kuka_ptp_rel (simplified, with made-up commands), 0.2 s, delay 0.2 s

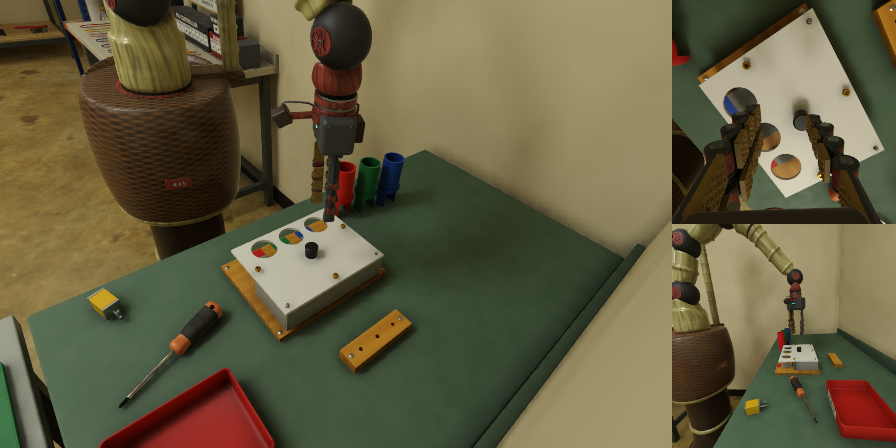R joints -25 16 33 89 0 41 -53, 544 242 173, -1 0 -100, 98 -21 -1, 44. Torso joints 300. Base. Camera 1033 8 581, -68 36 -64, 40 91 9

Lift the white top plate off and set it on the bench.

PTP_REL {A1 0.93, A2 0.28, A3 0.38, A4 -0.03, A5 0.07, A6 -1.10, A7 14.43}
